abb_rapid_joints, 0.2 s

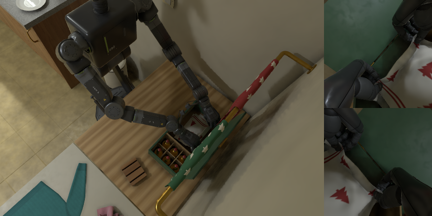R joints 49 3 -57 45 2 -31 41, 671 -23 827, 34 -1 -94, 90 29 32, 0, tips 15 45 122, 16 59 126, 5 57 125, -13 52 122, -27 54 109. L joints 38 10 -30 55 17 -30 2, 670 141 828, 34 -1 -94, -90 30 -33, 0, tips 16 -45 121, 19 -60 125, 3 -55 124, -13 -52 122, -28 -54 109. Torso joints 382. Base. Camera 691 -448 2052, -23 35 -91, 75 66 7
T_ROB_R: MoveAbsJ [48.6,2.9,-56.8,45.2,1.9,-30.6,40.9], vmax, fine, tool0;
T_ROB_R: g_MoveTo 0.0;
T_ROB_R: Set_thumb [15.1,44.6,121.8];
T_ROB_R: Set_index [16.4,59.1,125.6];
T_ROB_R: Set_middle [4.6,57.5,125.0];
T_ROB_R: Set_ring [-13.0,51.5,121.8];
T_ROB_R: Set_little [-27.3,53.9,108.8];
T_ROB_L: MoveAbsJ [37.9,9.9,-29.6,55.0,17.2,-30.1,2.5], vmax, fine, tool0;
T_ROB_L: g_MoveTo 0.0;
T_ROB_L: Set_thumb [15.9,-45.3,121.4];
T_ROB_L: Set_index [19.0,-59.7,125.3];
T_ROB_L: Set_middle [3.2,-55.2,124.3];
T_ROB_L: Set_ring [-12.5,-52.1,122.0];
T_ROB_L: Set_little [-27.8,-54.1,109.2];
Set_torso [381.8];
Set_base [0.0,0.0,0.0];

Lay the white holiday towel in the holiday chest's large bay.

T_ROB_R: MoveAbsJ [48.8,1.9,-56.7,42.4,1.2,-28.8,41.2], vmax, fine, tool0;
T_ROB_R: Set_thumb [19.1,70.1,108.1];
T_ROB_R: Set_index [19.5,37.9,116.8];
T_ROB_R: Set_middle [5.0,47.9,120.3];
T_ROB_R: Set_ring [-12.9,51.2,121.7];
T_ROB_R: Set_little [-27.2,53.9,108.8];
T_ROB_L: MoveAbsJ [38.3,9.5,-29.8,53.0,17.5,-28.7,2.0], vmax, fine, tool0;
T_ROB_L: Set_thumb [19.7,-70.1,107.5];
T_ROB_L: Set_index [19.6,-39.2,117.0];
T_ROB_L: Set_middle [4.5,-48.7,121.2];
T_ROB_L: Set_ring [-12.6,-52.9,122.0];
T_ROB_L: Set_little [-27.7,-54.1,109.2];
Set_base [0.1,0.1,0.0];
